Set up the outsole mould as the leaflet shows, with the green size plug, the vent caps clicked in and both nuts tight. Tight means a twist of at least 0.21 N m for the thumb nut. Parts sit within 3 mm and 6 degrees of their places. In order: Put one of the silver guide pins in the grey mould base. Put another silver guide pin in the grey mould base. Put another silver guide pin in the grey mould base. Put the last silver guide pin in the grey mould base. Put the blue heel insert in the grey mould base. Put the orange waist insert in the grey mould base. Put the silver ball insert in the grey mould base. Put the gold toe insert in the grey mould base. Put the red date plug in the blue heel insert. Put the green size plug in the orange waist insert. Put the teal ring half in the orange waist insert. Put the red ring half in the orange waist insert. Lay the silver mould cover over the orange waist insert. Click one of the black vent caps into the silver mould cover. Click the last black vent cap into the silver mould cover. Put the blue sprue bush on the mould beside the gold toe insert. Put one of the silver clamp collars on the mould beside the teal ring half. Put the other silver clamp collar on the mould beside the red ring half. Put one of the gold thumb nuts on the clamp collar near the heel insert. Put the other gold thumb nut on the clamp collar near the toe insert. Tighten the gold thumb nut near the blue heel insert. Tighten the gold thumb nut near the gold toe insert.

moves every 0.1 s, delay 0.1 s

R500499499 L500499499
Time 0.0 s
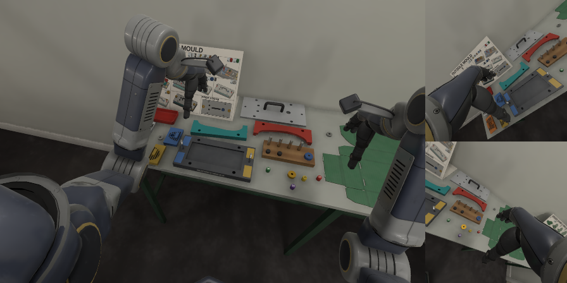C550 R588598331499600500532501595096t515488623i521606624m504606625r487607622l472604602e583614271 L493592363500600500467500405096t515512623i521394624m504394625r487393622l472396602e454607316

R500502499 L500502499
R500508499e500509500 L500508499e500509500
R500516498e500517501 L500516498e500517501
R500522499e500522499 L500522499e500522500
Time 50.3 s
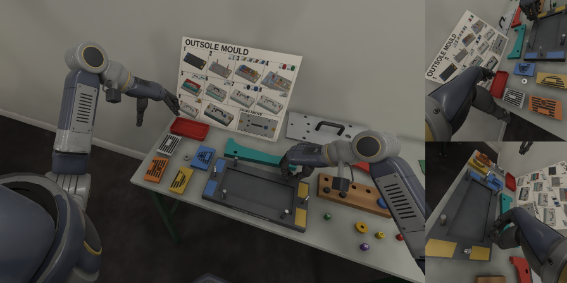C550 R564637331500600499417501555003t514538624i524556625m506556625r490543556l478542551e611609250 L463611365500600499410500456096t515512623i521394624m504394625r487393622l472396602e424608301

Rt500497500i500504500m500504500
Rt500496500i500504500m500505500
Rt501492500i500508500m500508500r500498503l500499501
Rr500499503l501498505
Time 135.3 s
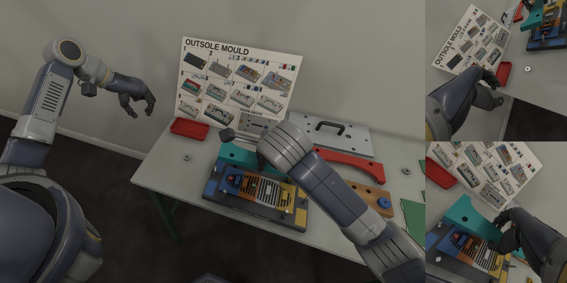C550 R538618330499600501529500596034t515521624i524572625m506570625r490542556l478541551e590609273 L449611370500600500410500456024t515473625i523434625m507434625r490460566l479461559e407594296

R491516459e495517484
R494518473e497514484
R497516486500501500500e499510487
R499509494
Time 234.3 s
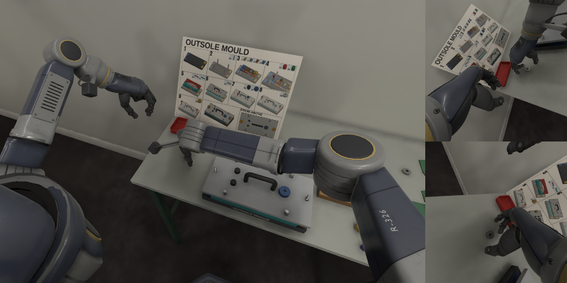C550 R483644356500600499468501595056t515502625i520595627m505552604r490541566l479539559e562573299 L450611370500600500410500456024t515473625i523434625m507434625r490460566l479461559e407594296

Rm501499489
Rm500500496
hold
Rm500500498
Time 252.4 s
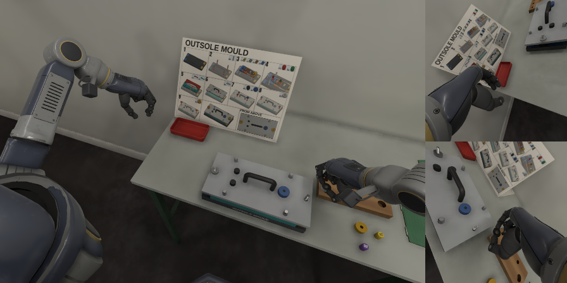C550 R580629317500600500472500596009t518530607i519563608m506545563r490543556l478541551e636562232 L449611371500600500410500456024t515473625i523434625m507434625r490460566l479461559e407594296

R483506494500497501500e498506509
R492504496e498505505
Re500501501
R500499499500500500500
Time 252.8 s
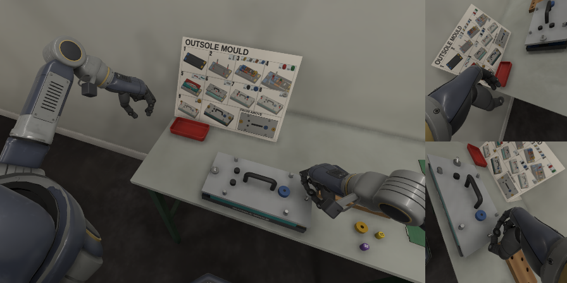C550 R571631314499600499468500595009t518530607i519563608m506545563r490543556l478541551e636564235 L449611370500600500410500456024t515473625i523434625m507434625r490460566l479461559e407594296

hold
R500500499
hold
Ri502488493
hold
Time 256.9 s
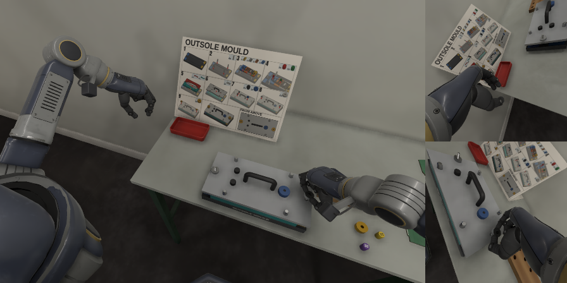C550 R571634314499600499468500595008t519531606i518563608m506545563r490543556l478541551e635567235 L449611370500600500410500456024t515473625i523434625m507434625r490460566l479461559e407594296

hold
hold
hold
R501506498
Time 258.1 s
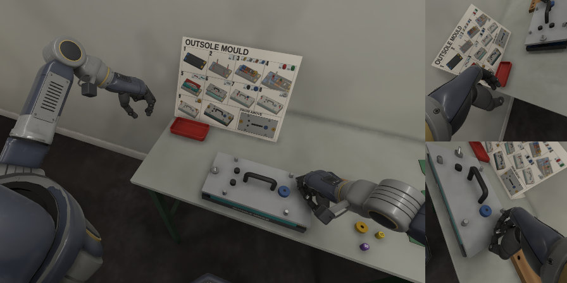C550 R571638314499600499468500595008t518531606i519563608m506545563r490543556l478541551e635570235 L449611370500600500410500456024t515473625i523434625m507434625r490460566l479461559e407594296

hold
hold
R501501498t500506498i501490495
Rt500502499i500496498
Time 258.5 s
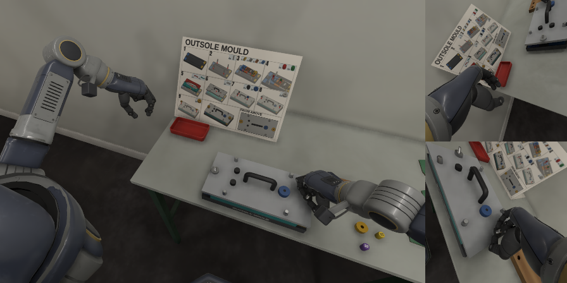C550 R571639314499600500468500595008t518531606i519563608m506545563r490543556l478541551e635570235 L449611370500600500410500456024t515473625i523434625m507434625r490460566l479461559e407594296

Rt500499500i500501500
Rt500497500i500502500
Rt499496500i500503500
Rt499495501i500504500
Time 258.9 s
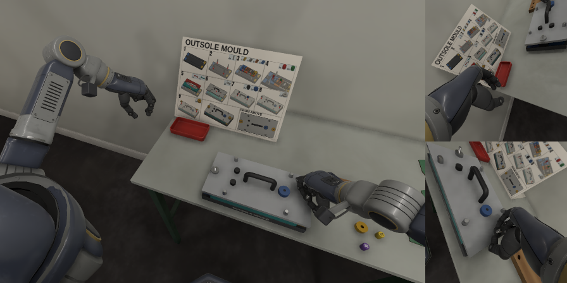C550 R571639314499600499468500595010t518529606i519565608m506545563r490543556l478541551e635570235 L449611370500600500410500456024t515473625i523434625m507434625r490460566l479461559e407594296

Rt499495500i499506500m500499505r500498503l500500503
Rt500497500i498506500m500498507r500497504l500499503
Ri498505500m500498508r500498507l501498506
Ri498503500m500500506r500500504
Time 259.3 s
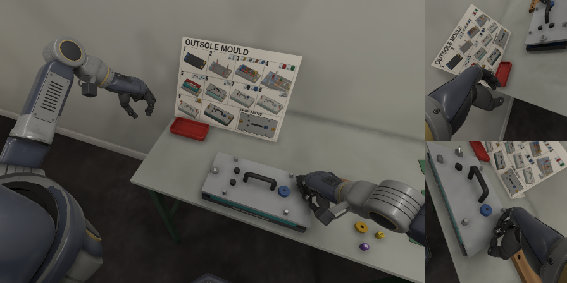C550 R571639314499600499468501595018t517524606i518570607m506543567r490541558l478541553e635570235 L449611370500600500410500456024t515473625i523434625m507434625r490460566l479461559e407594296

Rm500501504r500500503l500500503
Rm500501503r500500502l500500502
Rr500500502l500500502
Ri499500501r500500502
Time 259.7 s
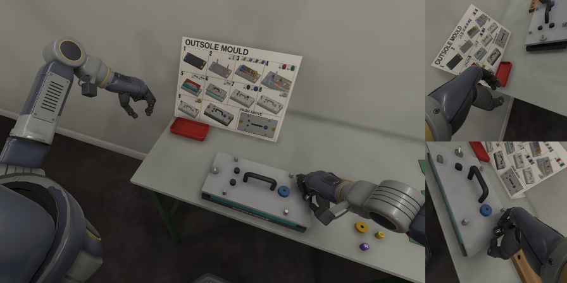C550 R571639314499600499468500595020t517523606i517573607m506543574r490541564l478540558e635570235 L449611370500600500410500456024t515473625i523434625m507434625r490460566l479461559e407594296

Ri499499501r500500502
R500498499
R501491498
R504482497i500499500
R515479492500498500500e504472486
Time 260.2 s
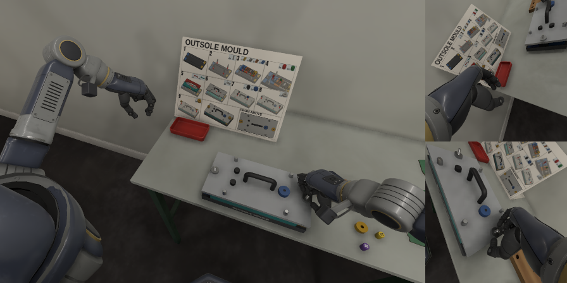C550 R572636313499600499468501595019t517523606i517572608m506544574r490541566l478540559e635569234 L449611370500600500410500456024t515473625i523434625m507434625r490460566l479461559e407594296

R526482487500497500500i500499499e504468474
R537490482500496500500e501472465 Le500500500
R543497480500495500500
R546503479500496500500
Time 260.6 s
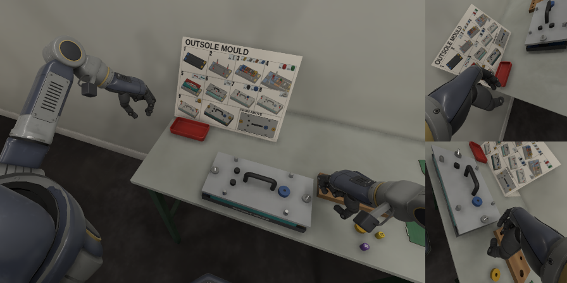C550 R585630308500600499463501593018t517523606i517571607m506544574r490541566l478540559e636557224 L449611370501600500410500456024t515473625i523434625m507434625r490460566l479461559e407594296

R544508480500496500500
R539512482500495500500
R533515484500496500500
R522515489500497500500e496514488
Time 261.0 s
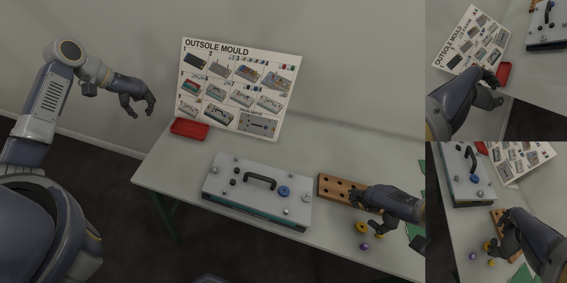C550 R603634300499600499458500591018t517523606i517571607m506544574r490541566l478540559e634559207 L449611371500600500410500456024t515473625i523434625m507434625r490460566l479461559e406594296

R512513494
R505508497
hold
hold
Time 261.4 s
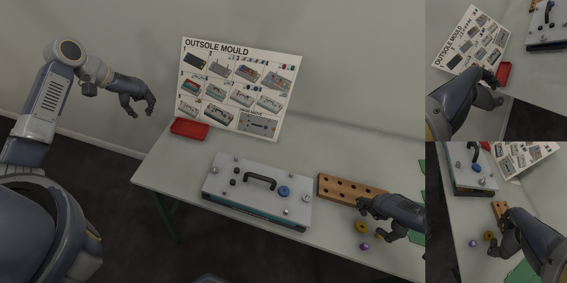C550 R608639298499600499456500590018t517523606i517571607m506544574r490541566l478540559e633564203 L449611371500600500410500456024t515473625i523434625m507434625r490460566l479461559e406593296

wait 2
Rt500499501i500501502m500500501
Rt501494509i500508511m499501512
Rt502482516i501521517m499509531
Rt499471515i504529513m499537546
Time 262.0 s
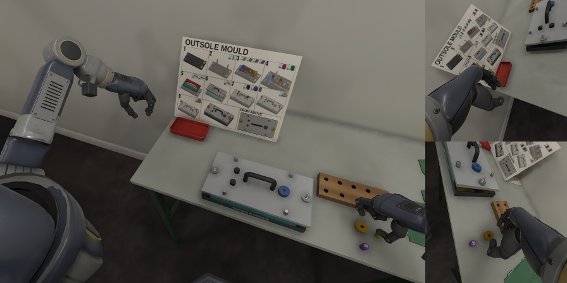C550 R608639298500600499456501590025t518520612i516576615m506543582r490541566l478540559e633564203 L449611371500600500410500456024t515473625i523434625m507434625r490460566l479461559e406593296

Rt500472508i505522506m501559537
Rt498482501i503510501m501545518
Rt498492499i504505499m501528502
Rm500511499
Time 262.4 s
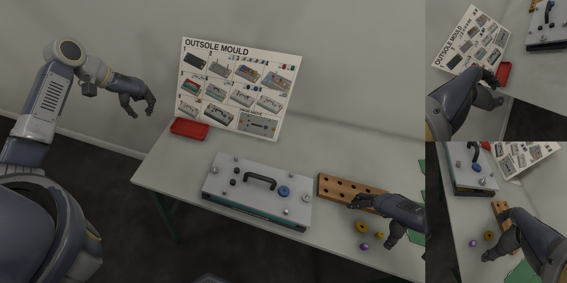C550 R608639298500600499456501590096t517489623i521604625m506597626r490541566l478540559e633564203 L449611371500600500410500456024t515473625i523434625m507434625r490460566l479461559e406593296

Rm500507500
R500501499t499506501i501496500m500495500
R500503499t499505501i500497500m500495500
R500504500t500512501i500491500m500488500
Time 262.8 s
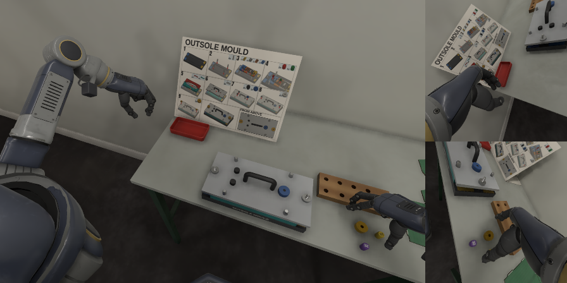C550 R608639298500600499456501590094t515491624i524599626m506602625r490541566l478540559e633564203 L449611371500600500410500456024t515473625i523434625m507434625r490460566l479461559e406593296

R501503500t500514500m500488500
R501503500t500512500m500488500
R500504500t500511500i500494499m500488500
R500506500t500513500i500491499m500488500
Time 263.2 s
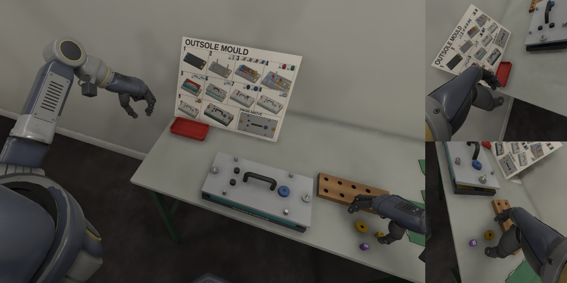C550 R609641299500600499456501590069t515506624i524592626m506588625r490541566l478540559e633566204 L449611371500600500410500456024t515473625i523434625m507434625r490460566l479461559e406593296

R500509499t500512500i500490500m500489500
R500511499t500503500i500489500m500495500
R500512499t500502500i500495500m500496500
R500509499t500502500i500495500
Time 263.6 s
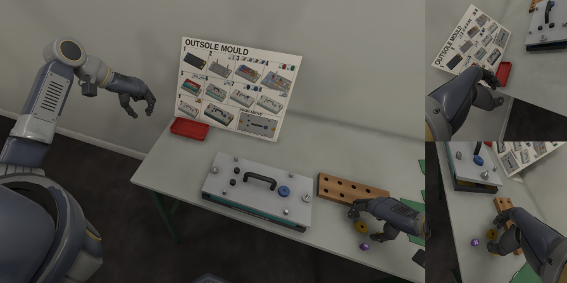C550 R609645299500600499456501590046t515516624i523578626m506577625r490541566l478540559e633568204 L449611371500600500410500456024t515473625i523434625m507434625r490460566l479461559e406593296

R500504499i500499500
Rt500507499i500496499m500496499r500500498l501500498
Rt500501500i500498500m500499500r500499500l500499500
Rt500505499i500496499m500497499r500500499l500500499
Rt500503500i500496500m500496500r500500501l500500501
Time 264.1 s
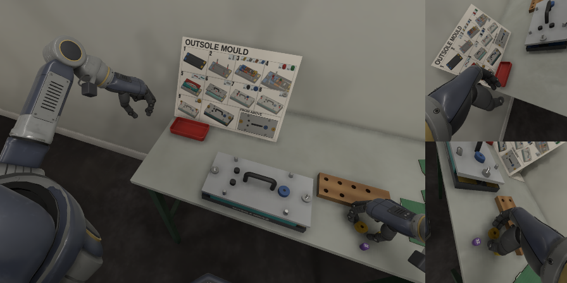C550 R609647299500600499456500590038t515521624i523574625m506573625r490540565l479539559e632570204 L449611371500600500410500456024t515473625i523434625m507434625r490460566l479461559e406593296

Ri500496500
Rt500502501i500497501m500496501
Rt500503500i500496500m500496500
Rt500503500i500495500m500496500
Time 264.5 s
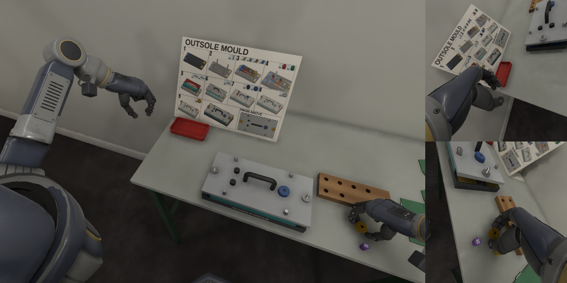C550 R609647299500600499456500590029t515524624i523570625m506568625r490540566l479539559e633570204 L449611371500600500410500456024t515473625i523434625m507434625r490460566l479461559e406593296

Rt500504500i500495500m500495500
Rt500504500i500496500m500495500
Rt500501500i500499500m500499500
Rt500506498i500498499m500498498r500500499l500500499
Rt501510497i499496498m500497497r500500497l501500497
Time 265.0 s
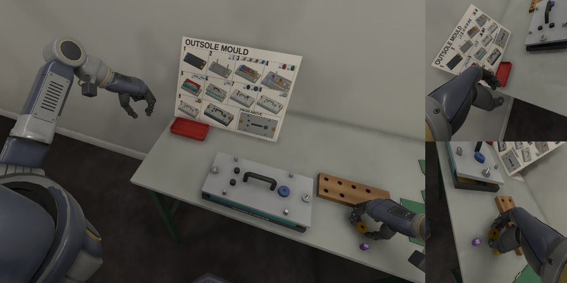C550 R609647299500600499456500590024t515526625i524566626m506565626r490540566l479539559e633570204 L449611371500600500410500456024t515473625i523434625m507434625r490460566l479461559e406593296

Rm500496498
Rt500510498i499495499m500495499r500500497
Rt500509498r500500497l500500498
Rl500500498
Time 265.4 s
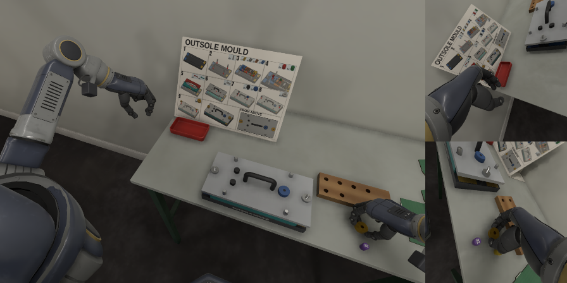C550 R609647299500600499456501590022t515528624i523566625m506565625r490540562l479539556e632570204 L449611371500600500410500456024t515473625i523434625m507434625r490460566l479461559e406593296

Rr500500497l500501498
R500498499
R499493500r500501497l500501498
R499487500
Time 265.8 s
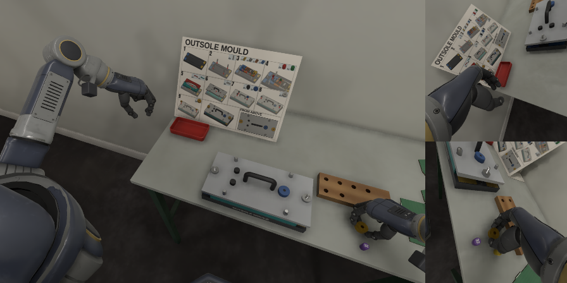C550 R609647299500600499456501590022t515527624i523566625m506565625r490540559l479540554e632570204 L449611371500600500410500456024t515473625i523434625m507434625r490460566l479461559e406593296

R493479502e503484504
R483469506r500501498l500501498e505475510
R472466511e507471517
R463469514
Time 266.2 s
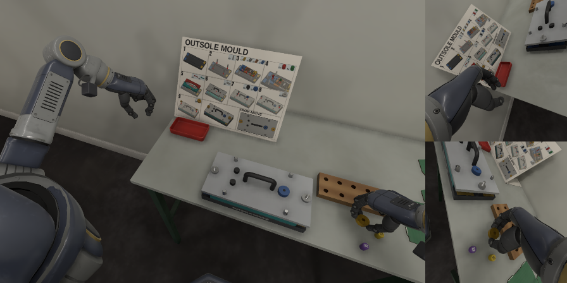C550 R604636301500600499456501590022t515527624i523566625m506565625r490541557l478541552e634563206 L449611371500600500410500456024t515473625i523434625m507434625r490460566l479461559e406593296

R457474515r499502499
R454477517
R453481517e502481544
R452484517e500486547
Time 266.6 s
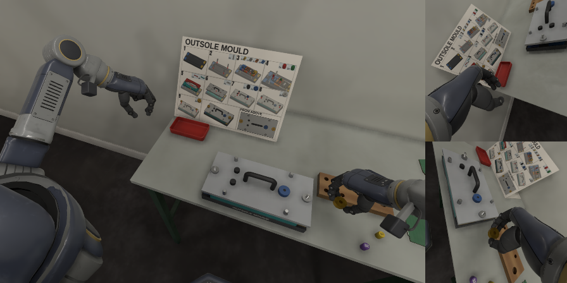C550 R585625308500600499456501590022t515527624i523566625m506565625r490543556l478542551e636552219 L449610371500600500410500456024t515473625i523434625m507434625r490460566l479461559e406593296

R451487517e496493551
R451489517e493499552
R451490517e489502553
R451491517e485504554
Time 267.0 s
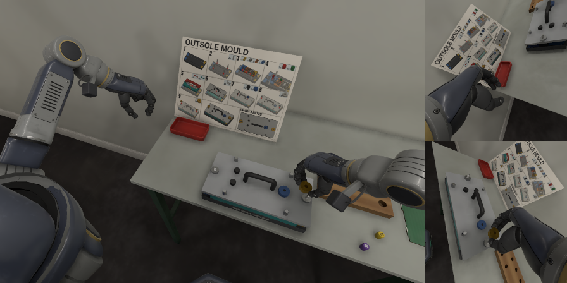C550 R563620315500600499456501590022t515527624i523566625m506565625r490543556l478542551e634548241 L449611370500600500410500456024t515473625i523434625m507434625r490460566l479461559e407593296

R451492518e480504554
R452493518e475504552
R452495517e471503549
R451497517e467505547
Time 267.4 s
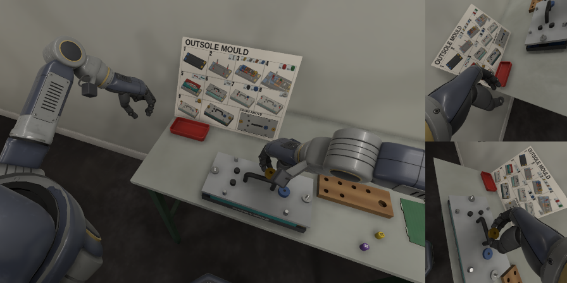C550 R541617323500600499456501590022t515527624i523566625m506565625r490543556l478542551e625549264 L449611370500600500410500456024t515473625i523434625m507434625r490460566l479461559e407594296

R451500518e463506544
R451504518e460506540
R454509516e461511534
R459513514e462514528
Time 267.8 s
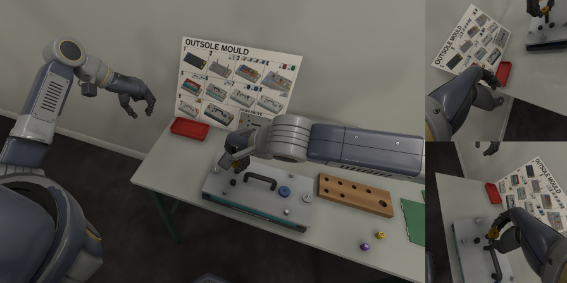C550 R519618331500600499456501590022t515528624i523566625m506565625r490543556l478542551e608551283 L449611370500600500410500456024t515473625i523434625m507434625r490460566l479461559e407593296

R469515510e471512519
R483516505
R494512501
R500505500
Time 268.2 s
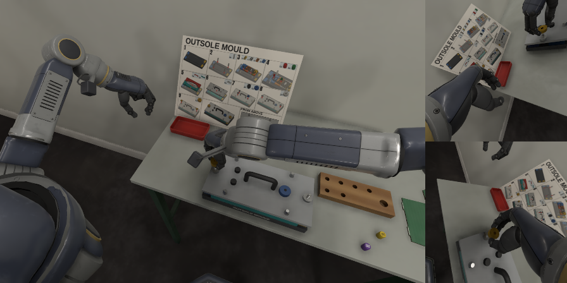C550 R508624335500600499456501590022t515528624i523566625m506565625r490543556l478542551e595556292 L449610370500600500410500456024t515473625i523434625m507434625r490460566l479461559e407593296

hold
hold
R500499498
hold
